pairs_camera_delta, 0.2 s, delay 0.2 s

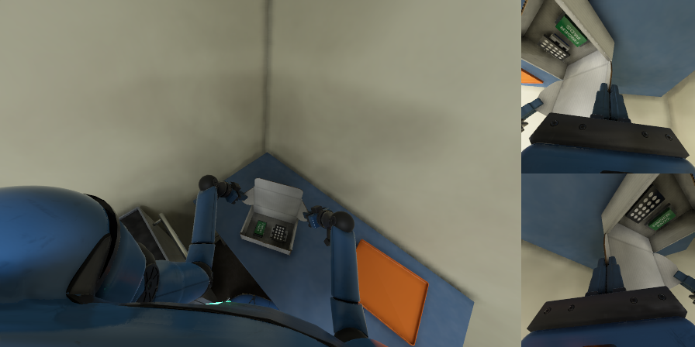R 210 186 817, -27 10 96, -91 30 -29, 6. L -82 112 879, 53 31 79, -47 -66 58, 6. Base. Camera 933, 0 -64 -77

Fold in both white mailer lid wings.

R: position x=-18 y=+9 z=-4 rotation rx=+2.8 ry=+12.0 rz=+12.2 grip=-6 | L: position x=+10 y=+15 z=-10 rotation rx=+2.7 ry=-9.9 rz=-13.3 grip=-6 | base forward=+0 left=+0 turn_left=+0.0
